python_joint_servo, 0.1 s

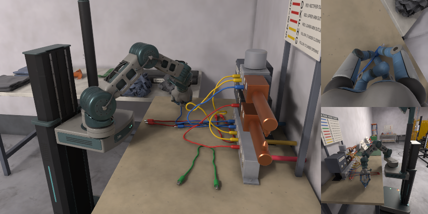R joints 52 -107 46 82 -34 22 57, 328 422 31, -22 60 -77, 94 34 0, 3, tips 0 -12 158, 27 0 159, 0 10 157, 23 0 98. Torso joints 555. Base. Camera 758 -962 601, -35 86 -38, 93 36 -2
arm.servo_j([0.900, -1.865, 0.803, 1.436, -0.600, 0.379, 0.994])
arm.gripper.move(0.003)
arm.move_thumb(0.000, -0.012, 0.158)
arm.move_index(0.027, 0.000, 0.159)
arm.move_middle(0.000, 0.010, 0.157)
arm.move_ring(0.023, 0.000, 0.098)
torso.move(0.555)
base.move(0.000, 0.000, 0.000)

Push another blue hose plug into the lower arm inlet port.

arm.servo_j([0.928, -1.892, 0.736, 1.451, -0.587, 0.422, 1.033])
arm.gripper.move(0.000)
arm.move_thumb(0.000, 0.002, 0.150)
arm.move_index(0.023, 0.000, 0.158)
arm.move_middle(0.000, -0.001, 0.151)
arm.move_ring(0.023, 0.000, 0.099)
